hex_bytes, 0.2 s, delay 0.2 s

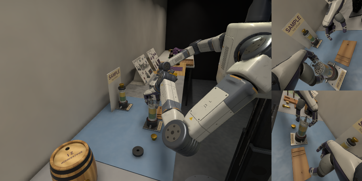R 138 475 934, 8 98 -16, -86 -1 -50, 41, tips 15 8 125, 15 85 126, 6 43 74, -10 40 66, -21 39 60. L 88 446 751, 0 100 -1, 65 0 -76, 51, tips 15 -14 124, 24 -80 125, 7 -80 125, -10 -43 56, -22 -42 51. Base. Camera 608, -1 42 91, 100 4 0

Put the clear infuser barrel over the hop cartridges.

8008008008008008009398008008008008008008008008008008008008008008008007F98168008008009E3800800800800800800800800800800800800800800800800800800
